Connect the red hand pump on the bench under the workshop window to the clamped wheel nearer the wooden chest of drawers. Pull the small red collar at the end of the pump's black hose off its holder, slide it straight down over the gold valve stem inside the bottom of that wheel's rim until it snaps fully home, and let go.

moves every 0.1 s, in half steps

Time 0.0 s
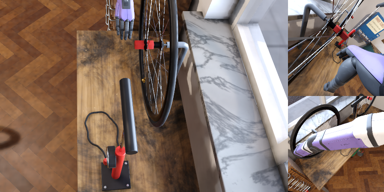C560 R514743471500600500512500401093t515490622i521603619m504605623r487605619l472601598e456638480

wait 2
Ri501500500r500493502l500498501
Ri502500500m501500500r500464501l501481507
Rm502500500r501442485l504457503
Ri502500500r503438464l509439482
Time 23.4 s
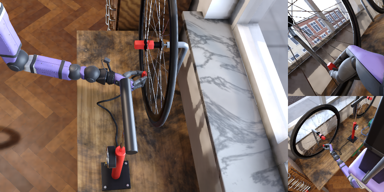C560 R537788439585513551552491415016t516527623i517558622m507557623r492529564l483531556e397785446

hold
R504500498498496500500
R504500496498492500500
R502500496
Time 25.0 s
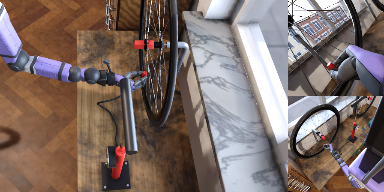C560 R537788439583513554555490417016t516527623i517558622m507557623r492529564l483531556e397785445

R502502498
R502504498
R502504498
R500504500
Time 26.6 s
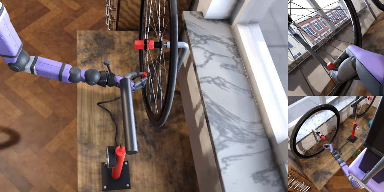C560 R537790438583513554555490417016t516527623i517558622m507557623r492529564l483531556e398785445

R500494502
R500492500
R500490500
hold
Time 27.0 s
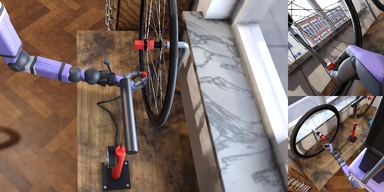C560 R537789438583513554555490417016t516527623i517558622m507557623r492529564l483531556e398785445

hold
hold
hold
hold
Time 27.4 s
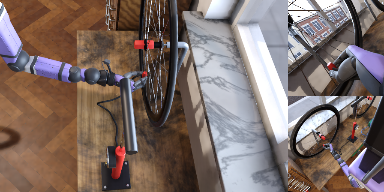C560 R537788438583513554555490417016t516527623i517558622m507557623r492529564l483531556e398785445

R500498502
hold
hold
hold
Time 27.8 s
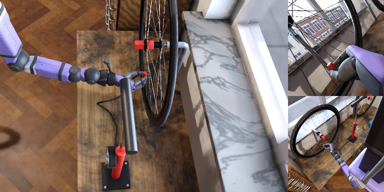C560 R537788438583513554555490417015t516527623i517558622m507557623r492529564l483531556e398785445

hold
hold
hold
hold
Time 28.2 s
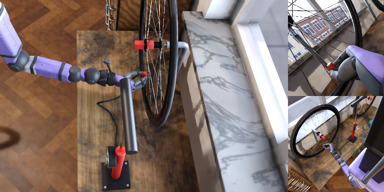C560 R537788438583513554555490417015t516527623i517558622m507557623r492529564l483531556e397785445

hold
hold
hold
hold
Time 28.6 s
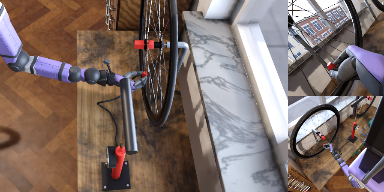C560 R537788438583513554555490417015t516527623i517558622m507557623r492529564l483531556e397785445

R502502504
R502504504
R502506504
R502506504
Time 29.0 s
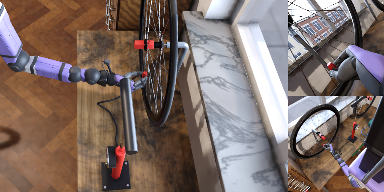C560 R537789438583513554555490417015t516527623i517558622m507557623r492529564l483531556e398785445

R500508504
R500508504
R500508504
R500510504
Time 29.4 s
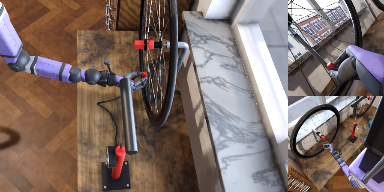C560 R537789439583513554555490417015t516527623i517558622m507557623r492529564l483531556e398785445

R500510504
R500512504
hold
hold
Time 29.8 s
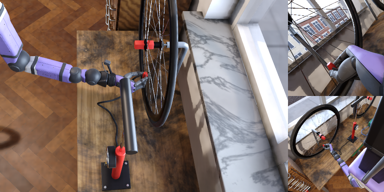C560 R538790439583512554555490417015t517528623i517558622m507557623r492529564l483531556e398785445

hold
R498506502
R498500502
R498498502
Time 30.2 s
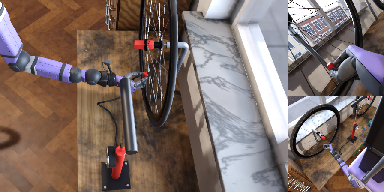C560 R538790439583513554556490417015t516528623i517558622m507557623r492529564l483531556e398785445

R498496502500500500500
R498492502
R498490502
hold
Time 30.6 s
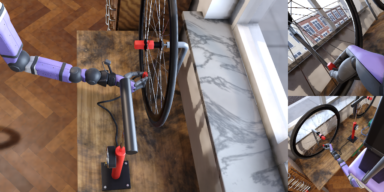C560 R538789439583514554556491417015t515528623i517558622m507558623r492529564l483531556e398785445

hold
R496496502t505540480i503481493m498482490r499500500l500500502
R494500500t502526491i504489497m499492495r499500503l501499505
R492500498t500507498i505504501m499505499r499502510l500500509
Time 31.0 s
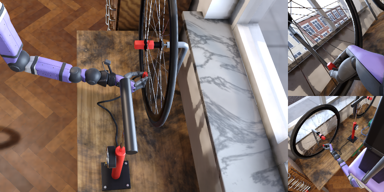C560 R538790439583513554556491417016t517528623i520559622m507558623r492529565l483531557e398785445

R486498496t498504500i502504501m500506500r500501508l500502513
R478496488t498494499i503516501m500515500r500501507
R470494478t499500499i502505500m500506500r500501505
R460488470t499492498i502512500m500510500r499502506
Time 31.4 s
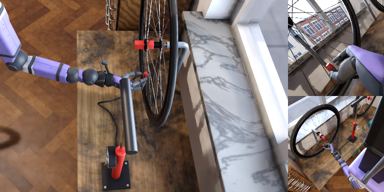C560 R534789437583513554556490417031t515524623i524571624m507570623r492530576l482532569e395786446

R446478462t500499499i500499499m499500500r499501503l500501502
R436462454t500492498i500507499m500508500l500501502
R436448454t500487500i500511500m500513500r500500499
R448444464t500489500i500512500l501500500
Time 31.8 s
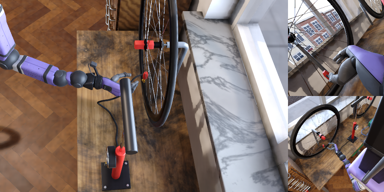C560 R522781429583513554555490417046t515516621i524577623m506577623r491531579l482533571e386786448

R460452474
R480472486
R494490496
hold
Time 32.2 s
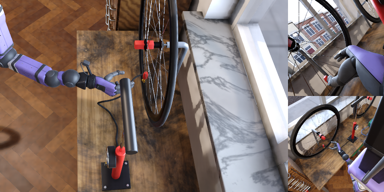C560 R517775425583513554555490417060t514510621i524585623m506585623r491532579l482532570e384786449

hold
hold
hold
R500500498
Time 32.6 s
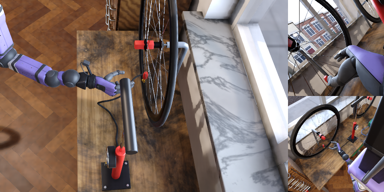C560 R517774425583513554556490417060t514510621i524585623m506585623r491532579l482532570e384786449

hold
hold
hold
hold
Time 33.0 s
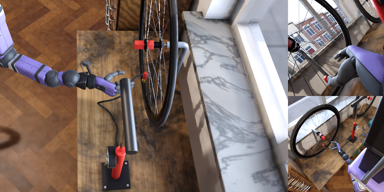C560 R517774425583513554556490417060t514510621i524585623m506585623r491532579l482532570e384786449

hold
hold
hold
hold
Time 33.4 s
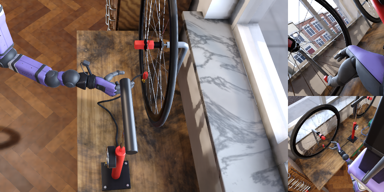C560 R517774425583513554556490417060t514510621i524585623m506585623r491532579l482532570e384786449

hold
hold
hold
hold
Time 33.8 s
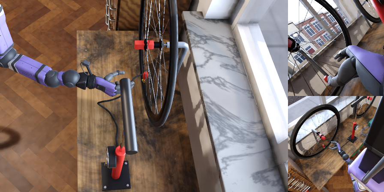C560 R517774425583513554556490417060t514510621i524585623m506585623r491532579l482532570e384786449

hold
hold
hold
hold
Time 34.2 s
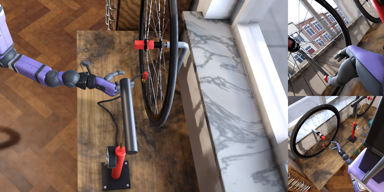C560 R517774425583513554556490417060t514510621i524585623m506585623r491532579l482532570e384786449

done
